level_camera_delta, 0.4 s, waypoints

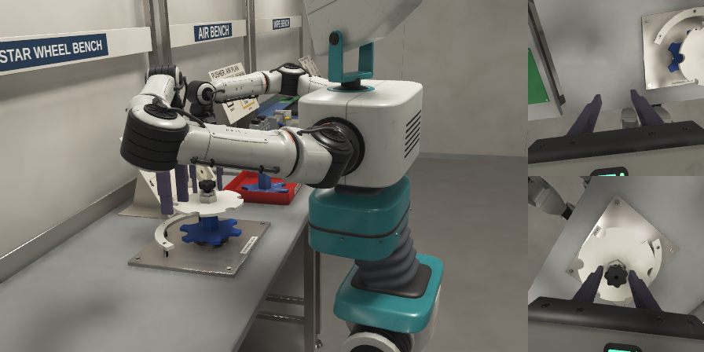R -170 453 1330, 0 100 0, -98 0 -21, 57. L -203 382 1025, 0 100 0, 28 0 96, 66. Base. Camera 629, -1 31 95, 100 3 0

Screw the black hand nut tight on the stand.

R500500500500397501500 L500500500500500500500 B500500500
